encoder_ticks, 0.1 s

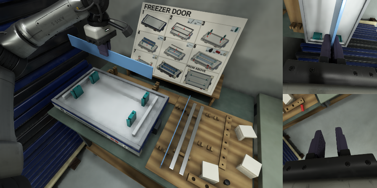R joints 122 78 -74 141 111 -104 66, 303 -321 383, 39 0 -92, -1 -100 0, 25. L joints 119 71 -95 96 -80 112 129, 457 473 353, -1 3 -100, -98 -21 0, 3. Torso joints 305. Base. Head 44 48. Camera 217 54 625, 48 46 -74, 69 -72 0
3431,2933,1211,3650,3308,863,2800,25,3397,2855,964,3144,1143,3319,3515,3,305,0,0,2048,2544,2596

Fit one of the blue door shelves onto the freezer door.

3431,2933,1211,3650,3308,863,2800,25,3372,2875,956,3146,1122,3292,3515,0,305,0,0,2048,2543,2596
